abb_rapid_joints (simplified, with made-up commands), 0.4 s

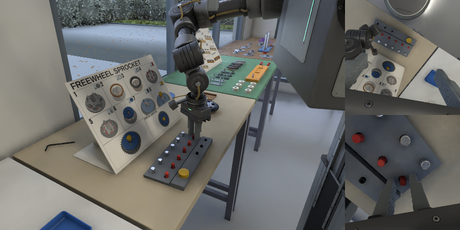R joints 80 17 -117 119 -68 -23 144, 359 -139 911, 0 0 -100, 72 -69 0, 23. L joints 138 6 -87 120 -69 45 -146, 316 17 1345, 0 0 -100, 0 100 0, 110. Torso joints 878. Base. Camera 296 588 1358, 17 -87 -45, -98 -19 0
T_ROB_R: MoveAbsJ [79.9,16.7,-117.3,119.3,-67.8,-23.1,144.1], v10, fine, tool0;
T_ROB_R: g_MoveTo 23.1;
T_ROB_L: MoveAbsJ [138.1,6.5,-86.7,119.6,-68.5,44.7,-146.4], v10, fine, tool0;
T_ROB_L: g_MoveTo 110.0;
Set_torso [878.1];
Set_base [0.0,0.0,0.0];

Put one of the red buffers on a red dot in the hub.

T_ROB_R: MoveAbsJ [80.0,16.8,-117.3,119.3,-67.8,-23.0,144.2], v10, fine, tool0;
T_ROB_R: g_MoveTo 1.9;
Set_base [-0.2,0.0,0.0];
